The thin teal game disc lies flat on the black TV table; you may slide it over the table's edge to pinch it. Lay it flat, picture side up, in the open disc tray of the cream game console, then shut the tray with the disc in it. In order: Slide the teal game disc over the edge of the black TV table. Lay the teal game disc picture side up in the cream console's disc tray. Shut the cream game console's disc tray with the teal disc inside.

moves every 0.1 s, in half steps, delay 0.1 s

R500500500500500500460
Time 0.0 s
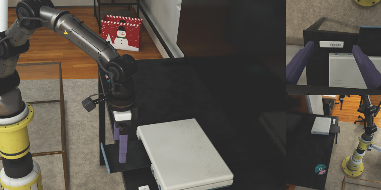C533 R492655422500600500479500598080e434576464

R499504513499502497460
R498508532497506497460
R498512555496508494461
R499518575495510490500
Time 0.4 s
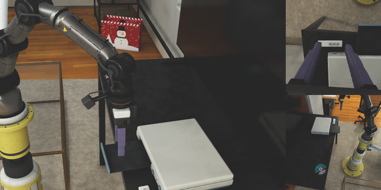C533 R492656427502600498482502598041e433575466

R498520594495512485500
R494524607496514483500
R495526616498514482500
R496528619500514483500
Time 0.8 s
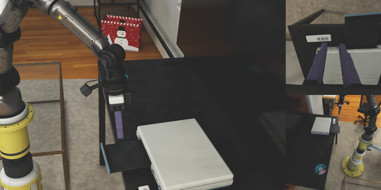C533 R491661448513599494492507599024e425568479

R496528619503512482500
R494528620505510481500
R494528620508508480500
R495528621510506480500
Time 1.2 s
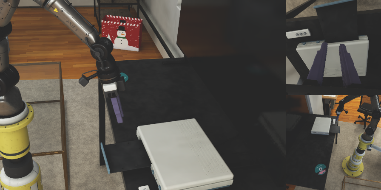C533 R491667475526596494501506600024e417565490

R497528623514506482500
R497528623516504481500
R495528623518504481500
R496530625522504483500
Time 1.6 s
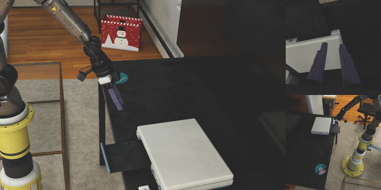C533 R490673502540592501506496600024e413565497

R496530625525502486500
R496530625527502487500e531508540
R496530630528504489500e541510548
R495528633530504490500e536520555
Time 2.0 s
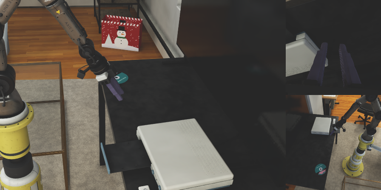C533 R489680528550585515508478597024e416567505

R496526636533504494500
R496530631534504496500
R496530630536504497500
R496530630535504499500
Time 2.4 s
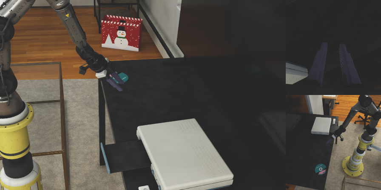C533 R488686557555577532510455589024e424572517

R497530628536506501500
R498530626537506504500
R498530626538506508500
R497532628537506510500
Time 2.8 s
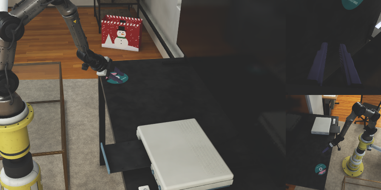C533 R487693584556567549515434573024e429583532

R498530626537508510500
R498530620536508512500
R499530607532506511500
R500530588528504511500
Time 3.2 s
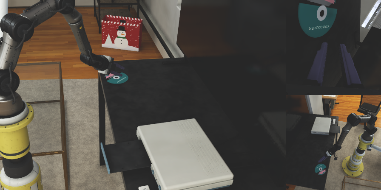C533 R486699611554556562525418552024e432596547

R500532565520502508500
R504532540513502505500
R503522520
R502510507502500501500
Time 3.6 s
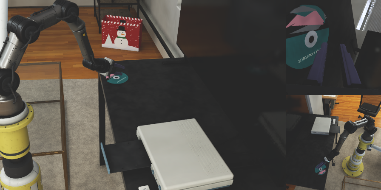C533 R486706623553550568531414540024e434607556

hold
hold
hold
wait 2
R503502497
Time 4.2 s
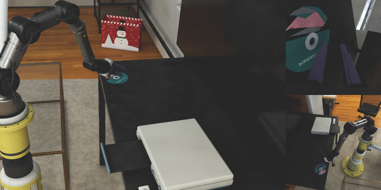C533 R486706623553550569531413540024e434609556

R505506493
R505508493
R502510494
R501510498
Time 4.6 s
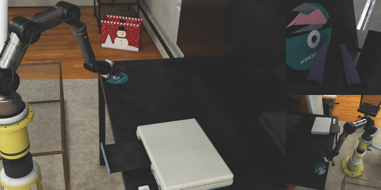C533 R487708622553550569531413540024e435610556

R500512500
R500512500
R500500500500500500500
hold
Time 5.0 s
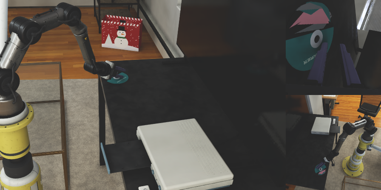C533 R487709622553549569530413539023e436611556

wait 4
R500502500
R500508500
R498514499
R486516499497494501500
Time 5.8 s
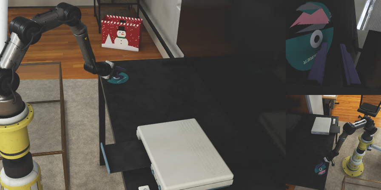C533 R487709622553549569530413539023e436611556

R473514498497486503500
R457514494497478503500
R450516491497474501500
R450516491497474503500
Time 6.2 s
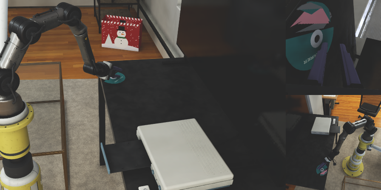C533 R482709622545549575525413542023e436610555

R452516492497476503500
R458516492497480503500
R466516493496486505500
R479516494496492505500
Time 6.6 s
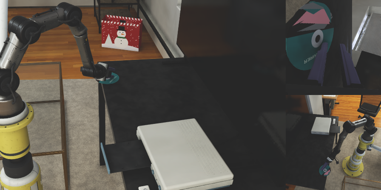C533 R474709622533548581518412545023e437610553

hold
hold
R490494492500498500500
R487478484504498500500
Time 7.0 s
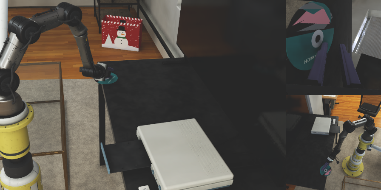C533 R472709622531548582517412545023e437609553

R479474470514496497500
R467484453519494495500
R461492442522494494500
R460498439522494494500
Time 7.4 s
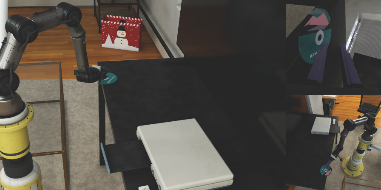C533 R466704613530538587513408536024e437608549

R459500441523492492500
R464504445524492492500
R474522462529494492500
R488538482532498491500
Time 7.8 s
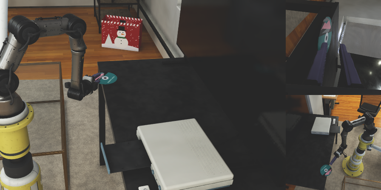C533 R458705601527521594506402520024e442617544

R495540496527500491500
R502532507522500494500
R505520519512500496500
R508508529504500500500
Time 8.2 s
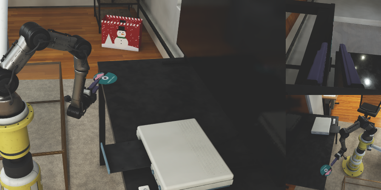C533 R457713601527501596500400501024e446639545

R508502533
R508500529
R504500517
hold
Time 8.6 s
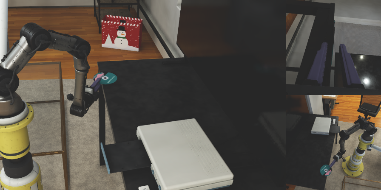C533 R459713607527500596500400500024e445641549

R500500500
hold
R500500500500500500476
R500500500
hold
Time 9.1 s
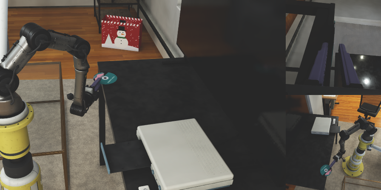C533 R459713608527500596500400500007e444640550

hold
hold
hold
R506480496500504500500
R516460493500508500500
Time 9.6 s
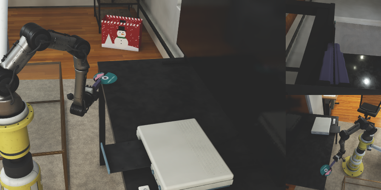C533 R459713608527500596500400500000e444639549

R534448485500516500500
R554442478497524501500
R571442468497534501500
R584448456497542501500
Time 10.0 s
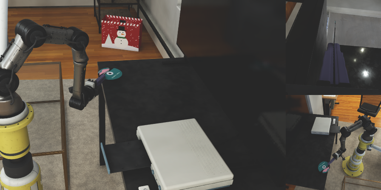C533 R468701604541502591501400502000e443626547

R584460445497546501500
R579472436497548503500
R574480428497548503500
R571484425497548503500
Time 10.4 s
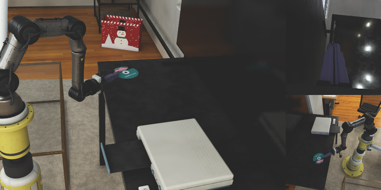C533 R486693591570505572504400503000e441617544

R566486421499548502500
R560488418499548502500
R547492413497548503500
R534494408499548504500
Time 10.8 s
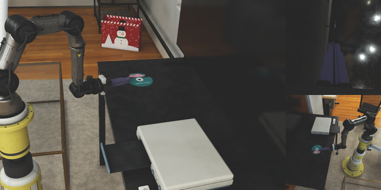C533 R498691575588507547506400503000e440613543

R525496404499548504500
R517498401499550504500
R514500400499550504500
R511500401500548504500e506492502
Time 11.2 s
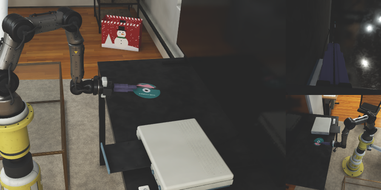C533 R504689554599510513510401501000e438610543

R504500403501548503500
R494500405501548503500
R480500408501548503500
R466500411503548503500
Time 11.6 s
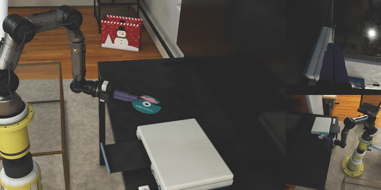C533 R505689533597513477512401496000e439609543

R456500416504546501500
R453502417504546501500
R453504417504548501500
R455504418504548501500
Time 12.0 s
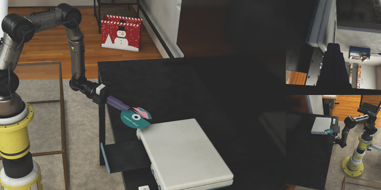C533 R496689514583515446512401489000e438607543

R469510421504542501500
R484518425504538501500
R503524432504532501500
R517528440506524502500
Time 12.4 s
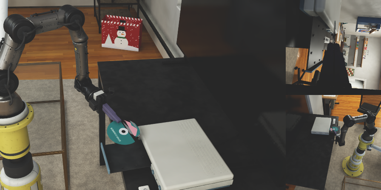C533 R489692496561518423508402483000e443608539

R518526453504518501500
R515518467502512501500
R508510484502506501500
hold
